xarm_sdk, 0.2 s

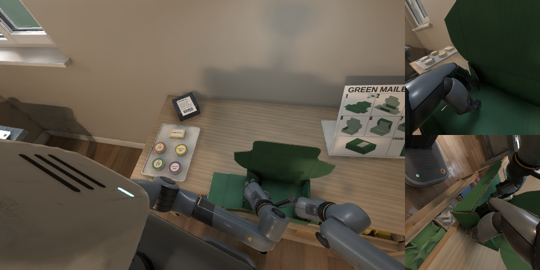R 420 -256 813, 49 -14 -86, -17 96 -24, 4, tips 19 40 122, 25 60 122, 6 59 123, -14 43 57. L 418 -80 810, 43 -9 -90, -38 -92 -9, 34, tips 17 -21 123, 26 -71 124, 6 -72 125, -13 -40 67. Base. Camera 112 -113 1649, 45 36 -82, 44 -89 -15
right.set_servo_cartesian([419.8, -255.8, 813.4, -164.2, 26.3, -162.9])
right.set_gripper_position(32)
right.move_thumb(18.5, 39.6, 122.4)
right.move_index(24.7, 60.0, 122.2)
right.move_middle(5.6, 59.4, 122.8)
right.move_ring(-13.6, 43.1, 56.9)
left.set_servo_cartesian([417.8, -79.8, 810.5, -174.1, -25.7, -25.1])
left.set_gripper_position(298)
left.move_thumb(17.1, -21.4, 123.1)
left.move_index(25.8, -71.4, 124.3)
left.move_middle(5.6, -71.8, 124.8)
left.move_ring(-13.1, -40.3, 66.7)
base.move(0.0, 0.0, 0.0)

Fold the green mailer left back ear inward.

right.set_servo_cartesian([420.7, -257.2, 804.7, -163.7, 25.6, -163.1])
right.set_gripper_position(0)
right.move_thumb(23.0, 75.1, 102.2)
right.move_index(24.0, 46.9, 117.0)
right.move_middle(5.6, 41.9, 114.2)
right.move_ring(-13.6, 42.5, 57.6)
left.set_servo_cartesian([396.3, -60.5, 834.3, -174.9, -25.4, -25.7])
left.set_gripper_position(300)
left.move_thumb(17.2, -20.7, 123.9)
left.move_index(25.7, -71.9, 124.3)
left.move_middle(5.6, -72.0, 124.8)
left.move_ring(-13.1, -40.3, 66.8)
